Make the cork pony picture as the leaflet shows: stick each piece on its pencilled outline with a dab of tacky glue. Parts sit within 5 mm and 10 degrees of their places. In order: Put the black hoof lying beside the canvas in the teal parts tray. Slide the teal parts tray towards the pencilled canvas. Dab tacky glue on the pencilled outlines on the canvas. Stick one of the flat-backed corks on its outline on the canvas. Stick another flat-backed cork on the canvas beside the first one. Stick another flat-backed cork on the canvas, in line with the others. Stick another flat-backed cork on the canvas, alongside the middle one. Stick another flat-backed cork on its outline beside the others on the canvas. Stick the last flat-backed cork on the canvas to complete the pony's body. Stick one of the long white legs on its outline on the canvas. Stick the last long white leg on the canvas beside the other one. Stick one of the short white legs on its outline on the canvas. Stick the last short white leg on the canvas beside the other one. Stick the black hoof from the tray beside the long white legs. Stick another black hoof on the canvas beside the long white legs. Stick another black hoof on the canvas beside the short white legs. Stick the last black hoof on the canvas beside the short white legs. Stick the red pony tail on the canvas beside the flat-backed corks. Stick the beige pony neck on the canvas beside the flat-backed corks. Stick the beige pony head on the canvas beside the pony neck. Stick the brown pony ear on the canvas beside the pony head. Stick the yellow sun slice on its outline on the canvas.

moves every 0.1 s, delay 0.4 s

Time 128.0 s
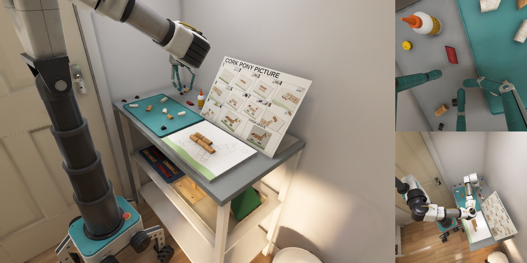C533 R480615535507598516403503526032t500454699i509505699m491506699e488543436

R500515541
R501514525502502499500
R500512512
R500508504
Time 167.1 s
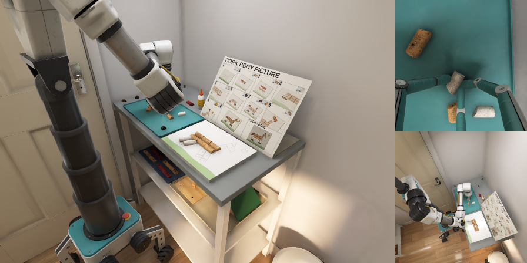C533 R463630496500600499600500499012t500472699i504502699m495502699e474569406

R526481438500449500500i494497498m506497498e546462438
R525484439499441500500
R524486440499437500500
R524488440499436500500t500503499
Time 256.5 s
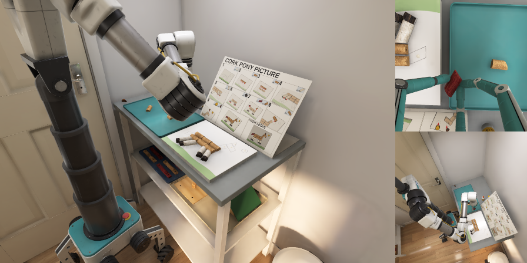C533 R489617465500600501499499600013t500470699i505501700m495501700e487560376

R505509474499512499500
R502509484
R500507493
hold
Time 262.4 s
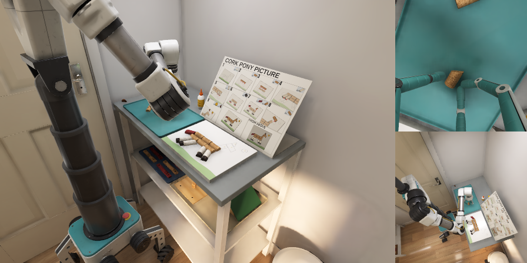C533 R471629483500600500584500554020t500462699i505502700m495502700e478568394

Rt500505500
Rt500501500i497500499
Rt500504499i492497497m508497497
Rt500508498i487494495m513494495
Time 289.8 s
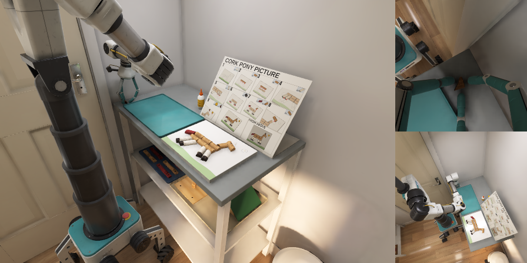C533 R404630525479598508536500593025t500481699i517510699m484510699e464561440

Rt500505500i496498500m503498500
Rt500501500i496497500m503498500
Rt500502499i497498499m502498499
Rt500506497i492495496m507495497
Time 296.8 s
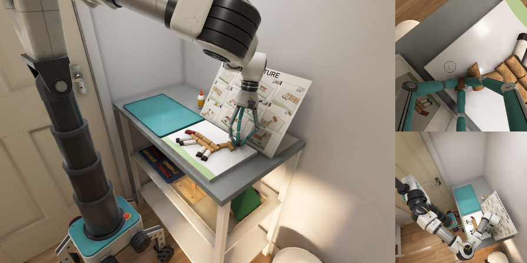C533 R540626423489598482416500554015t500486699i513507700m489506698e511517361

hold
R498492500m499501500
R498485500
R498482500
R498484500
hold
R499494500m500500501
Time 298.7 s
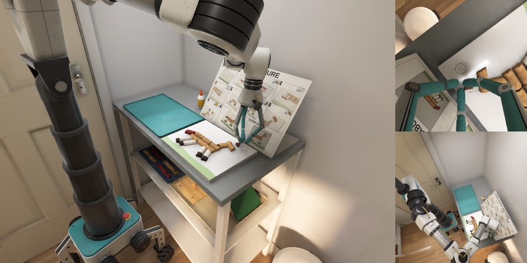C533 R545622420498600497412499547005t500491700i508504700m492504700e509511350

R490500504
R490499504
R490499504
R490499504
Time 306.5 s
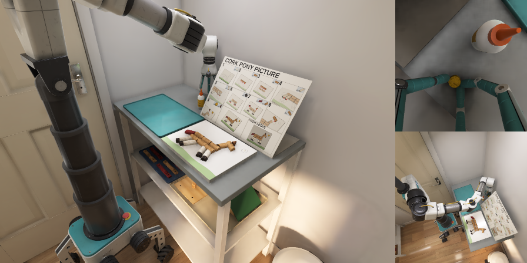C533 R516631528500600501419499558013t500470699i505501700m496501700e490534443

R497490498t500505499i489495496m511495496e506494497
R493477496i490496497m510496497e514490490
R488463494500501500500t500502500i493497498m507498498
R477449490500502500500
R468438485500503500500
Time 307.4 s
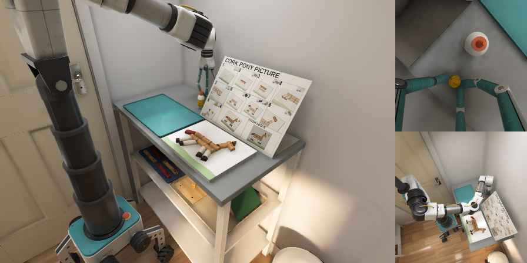C533 R511618526500600501420500560014t500470699i505501700m496501700e498529435

R482458455499508501500
R495474446499509501500m507498497
R512493435499510501500
R524507428499510501500
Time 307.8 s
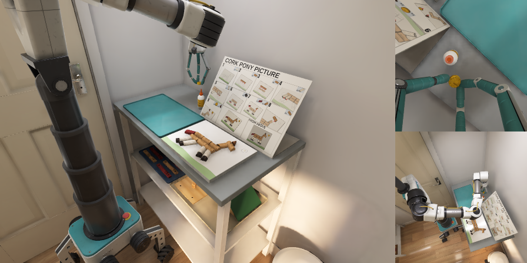C533 R500599519501600502424500565014t500470699i505501700m496501700e504526428

R533517423499511501500
R536521422499511500500
R537523422499511500500e504492421
R537524422499511500500
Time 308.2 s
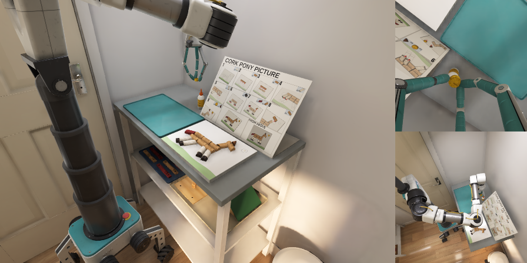C533 R500592499501600502432499573014t500470699i505501700m496501700e512524407

R538524422499512500500i493498498
R538524422499512500500
R539525422500512500500
R540525422500511500500m506498498
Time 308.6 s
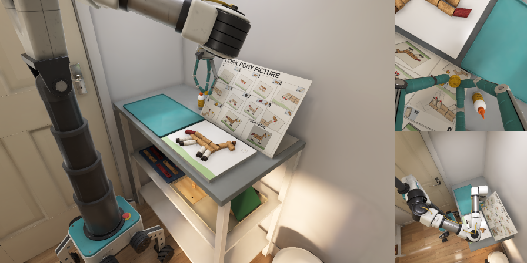C533 R513599474501600501441499581014t500470699i505501700m496501700e514522383

R539525423500510500500
R538524425500509500500
R534521431500507499500
R531519438500505499500
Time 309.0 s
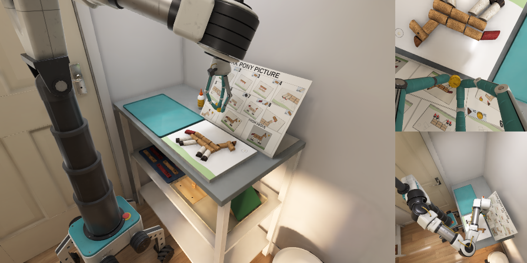C533 R524607452500600501451499587014t500470699i505502700m496501700e512519366

R524517450500503499500
R519516461
R511514475
R506512486
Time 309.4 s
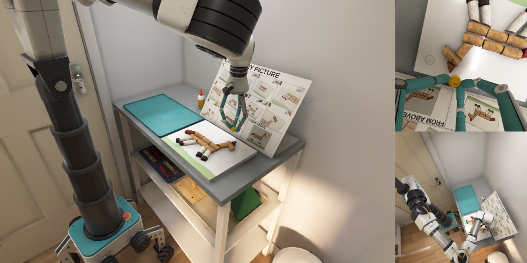C533 R537615427500600501460499592014t500470699i505502700m496501700e507511346

R501507494
hold
hold
hold
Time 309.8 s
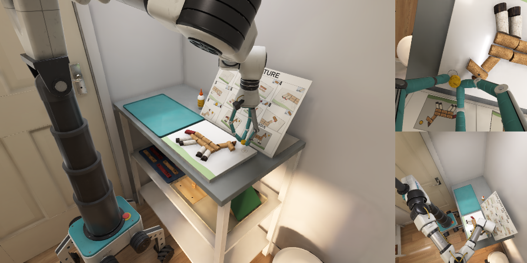C533 R542620417501600501461499592014t500470699i505502700m496501700e505509342

R499507500i492496497m508497497
R500515500t500505499i490495496m510495496
R500517500t500506499i489495496m511495496
R499514501
hold
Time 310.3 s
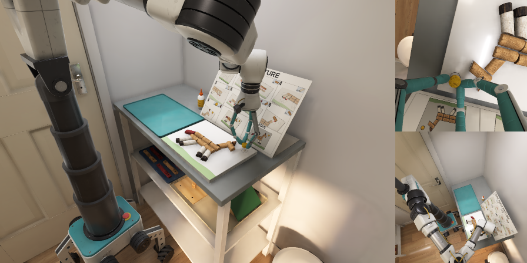C533 R543622416501600501461499592014t500470699i505502700m496501700e505509342

Ri489495495m511495495
R499500500
hold
Rt500507498i488495495
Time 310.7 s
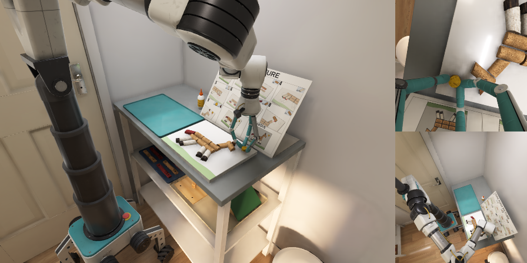C533 R543627416501600501461499592013t500470699i505501700m496501700e505512344

Ri487494495m513495495
Rt500494501i501502500m498503500
Rt500492501
Rt500492501
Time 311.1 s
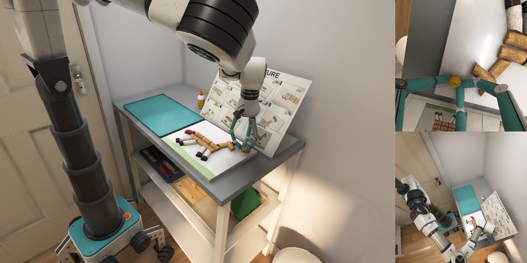C533 R543627416501600501461499592013t500470699i505501700m496500700e505512344

Rt500494500i500502500
Rt500495500i500503500m500502500
Ri500504500m500503500
Rm500504500
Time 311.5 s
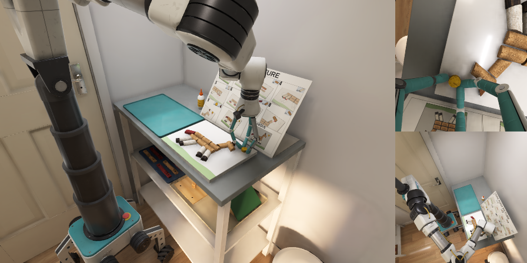C533 R543627416501600501461499592019t500464700i506502700m495502700e505512344

Ri499502500
Ri499500501
Rt500501499i499499501m500500501
hold
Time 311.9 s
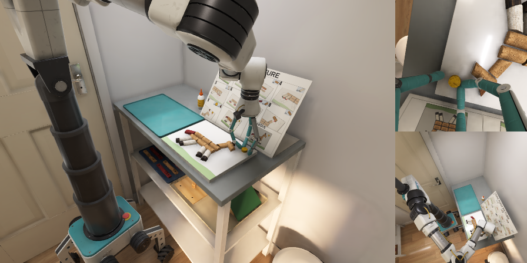C533 R543627416501600501461499592024t500458700i506504699m494503699e505512344

Rm501497500
Rm501496499
Ri500499500m501495498
R499499500m501498499
R498496501m501501500
R497491502m500502501
R497483503
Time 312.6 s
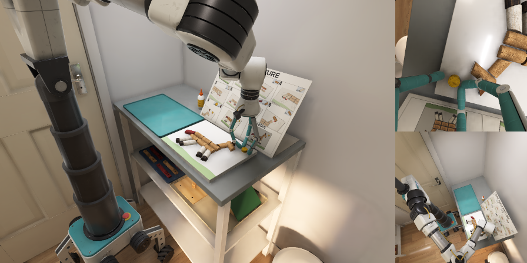C533 R543627416501600501461499592023t500459699i505504700m494502700e505512344

R498478502t500499501m500501500
R498481501
hold
hold
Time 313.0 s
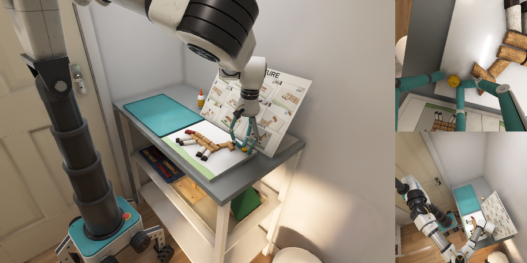C533 R543626417501600501461499592023t500459699i506503700m494502700e505512343

hold
hold
R498492500t500512500i520511499m481512500
R497485499t500507500i524514499m476515500
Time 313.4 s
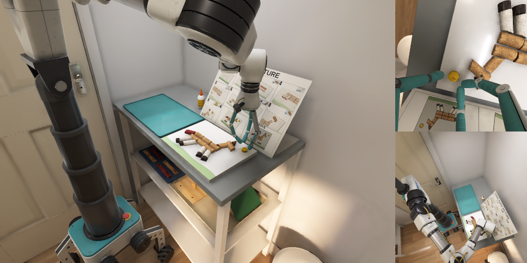C533 R543621417501600501461499592024t500458700i506503700m494503699e505510342

R490473496500497500500t500498500i525514500m476515500
R480464492500493500500t500487500i518511500m482510500
R467461486500482500500t500484500i516509500m484509500
R457463481500472500500t500484500i515509500m485509500
R455471480499468500500t500484500i515509500m485509500
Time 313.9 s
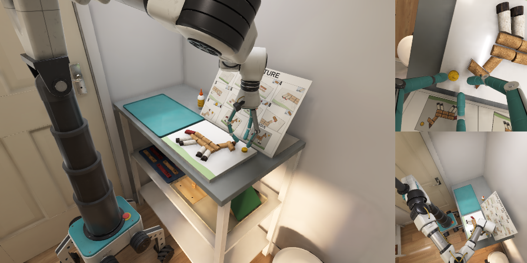C533 R542619417501600501461499592050t500466700i526515699m474515700e505508341

R458478482499471501500t500484500i515509500m485508500
R468485486499480501500t500484500i514508500m485508500
R477490490500488501500t500484500i514508500m486508500
R486494495t500484499i514508499m486508499
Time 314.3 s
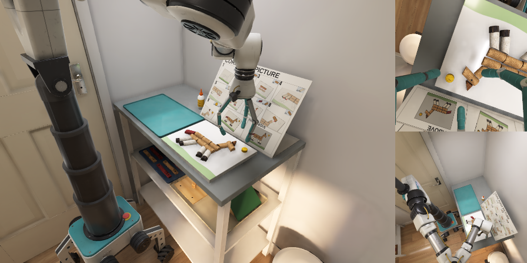C533 R535609413501600501448500585091t500448700i545526700m455526700e502501335

Rt500484499i515508499m486508499
Rt500484500i515508500m486509500
hold
Ri503502500m496502500
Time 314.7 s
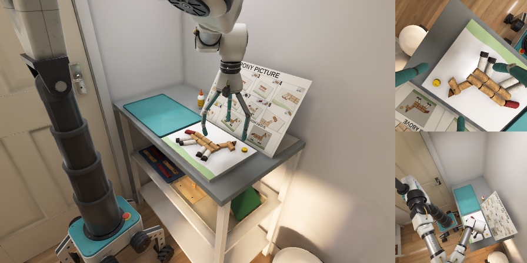C533 R524603409501600501427500569136t500425700i564537700m435537700e498494329

hold
hold
hold
hold
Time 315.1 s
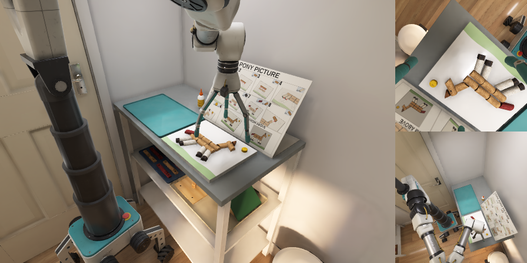C533 R522602408500600501426499567175t500404700i584548700m417548700e498493328

hold
hold
hold
hold
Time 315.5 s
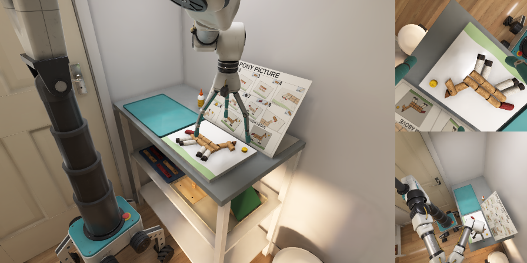C533 R523602408500600501426499567175t500404700i583548699m417548699e498493328

hold
hold
hold
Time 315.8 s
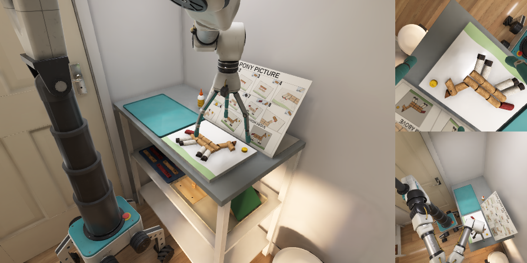C533 R523602408500600501426499567175t500404700i583548699m417548699e498493328

hold
hold
hold
hold
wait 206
done
